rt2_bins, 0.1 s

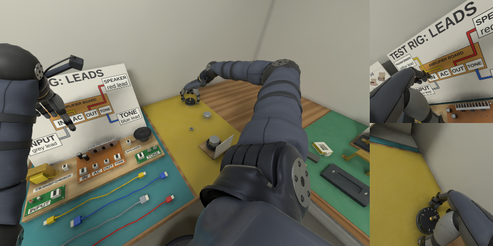R 501 -622 21, 1 -1 -100, 96 28 1, 72, tips 15 3 124, 24 90 125, 7 91 125, -10 40 66, -22 40 58. L 604 -87 189, 0 0 -100, -100 0 0, 96, tips 15 12 123, 21 -106 124, 4 -106 125, -13 -107 122, -28 -104 102. Camera 102 -65 481, 45 -57 -68, -78 -62 0

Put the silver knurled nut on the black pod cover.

0 128 128 131 128 128 127 64 128 128 128 128 128 128 128 128 128 128 128 128 128 128 128 128 128 128 128 128 128 0 128 128 128 128 128 128 128 128 128 128 128 128 128 128 128
